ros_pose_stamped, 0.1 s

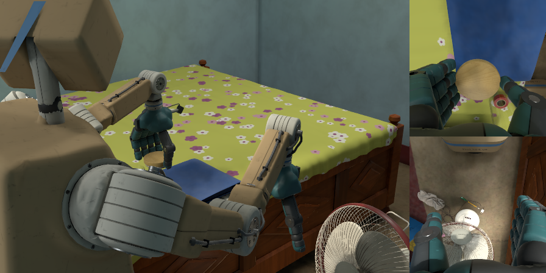R 605 25 125, -12 0 -99, 1 100 0, 156, tips 0 -96 181, 43 93 184, 14 93 184, -14 93 184, -43 93 184. L 616 586 130, 0 1 -100, 0 -100 -1, 90, tips 0 60 180, 43 -56 183, 14 -56 183, -14 -56 183, -43 -56 183. Camera -193 -744 854, 56 73 -39, 79 -62 -3
right_pose: {position: {x: 0.6055, y: 0.0253, z: 0.1255}, orientation: {x: -0.003, y: -0.998, z: -0.002, w: 0.059}}
right_gripper: {position: 0.1564}
right_thumb: {thumb_x: 0.0000, thumb_y: -0.0958, thumb_z: 0.1806}
right_index: {index_x: 0.0427, index_y: 0.0929, index_z: 0.1837}
right_middle: {middle_x: 0.0142, middle_y: 0.0929, middle_z: 0.1837}
right_ring: {ring_x: -0.0142, ring_y: 0.0929, ring_z: 0.1837}
right_little: {little_x: -0.0427, little_y: 0.0929, little_z: 0.1837}
left_pose: {position: {x: 0.6158, y: 0.5857, z: 0.1297}, orientation: {x: -1.000, y: 0.000, z: -0.002, w: 0.007}}
left_gripper: {position: 0.0902}
left_thumb: {thumb_x: 0.0000, thumb_y: 0.0601, thumb_z: 0.1800}
left_index: {index_x: 0.0427, index_y: -0.0559, index_z: 0.1834}
left_middle: {middle_x: 0.0142, middle_y: -0.0560, middle_z: 0.1834}
left_ring: {ring_x: -0.0142, ring_y: -0.0559, ring_z: 0.1834}
left_little: {little_x: -0.0427, little_y: -0.0559, little_z: 0.1834}

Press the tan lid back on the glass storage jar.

right_pose: {position: {x: 0.6052, y: 0.0253, z: 0.1258}, orientation: {x: -0.003, y: -0.998, z: -0.002, w: 0.058}}
left_pose: {position: {x: 0.5911, y: 0.5722, z: 0.1675}, orientation: {x: -1.000, y: 0.000, z: 0.000, w: 0.003}}
left_gripper: {position: 0.0752}
left_thumb: {thumb_x: 0.0000, thumb_y: 0.0361, thumb_z: 0.1780}
left_index: {index_x: 0.0427, index_y: -0.0444, index_z: 0.1825}
left_middle: {middle_x: 0.0142, middle_y: -0.0435, middle_z: 0.1825}
left_ring: {ring_x: -0.0142, ring_y: -0.0449, ring_z: 0.1824}
left_little: {little_x: -0.0427, little_y: -0.0443, little_z: 0.1825}
